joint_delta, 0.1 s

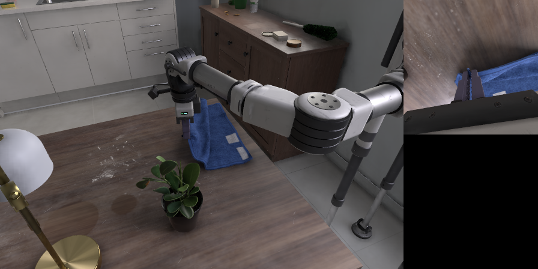R joints -15 91 87 86 89 93 125, 746 -272 845, 0 0 -100, -28 -96 0, 6. Torso joints 559. Camera 914 356 1321, -26 -76 -60, -94 35 -3

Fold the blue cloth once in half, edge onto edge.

R450508476591480522550502 T498
